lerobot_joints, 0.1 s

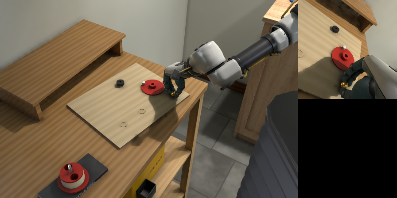R joints -40 47 115 -4 -65 94, 248 -474 844, 0 0 -100, 53 -85 0, 9, tips 15 35 124, 24 60 125, 6 58 125, -10 40 61, -21 39 55. Torso joints 435. Camera 433 301 1548, -9 -73 -68, -99 12 1
{"j1.pos": -40.1, "j2.pos": 47.0, "j3.pos": 114.8, "j4.pos": -3.7, "j5.pos": -65.4, "j6.pos": 93.7, "grip.pos": 9, "thumb_x.pos": 15.4, "thumb_y.pos": 34.9, "thumb_z.pos": 123.9, "index_x.pos": 23.6, "index_y.pos": 60.0, "index_z.pos": 125.3, "middle_x.pos": 6.4, "middle_y.pos": 57.9, "middle_z.pos": 125.0, "ring_x.pos": -10.0, "ring_y.pos": 40.4, "ring_z.pos": 60.8, "little_x.pos": -20.7, "little_y.pos": 39.2, "little_z.pos": 55.3, "t1.pos": 435.4}

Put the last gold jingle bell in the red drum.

{"j1.pos": -40.7, "j2.pos": 48.0, "j3.pos": 115.6, "j4.pos": -3.3, "j5.pos": -65.9, "j6.pos": 94.5, "grip.pos": 0, "thumb_x.pos": 16.0, "thumb_y.pos": 41.7, "thumb_z.pos": 122.1, "index_x.pos": 22.7, "index_y.pos": 55.8, "index_z.pos": 124.0, "middle_x.pos": 6.3, "middle_y.pos": 54.9, "middle_z.pos": 123.8, "ring_x.pos": -10.0, "ring_y.pos": 40.4, "ring_z.pos": 58.4, "little_x.pos": -20.8, "little_y.pos": 39.0, "little_z.pos": 53.8, "t1.pos": 435.4}
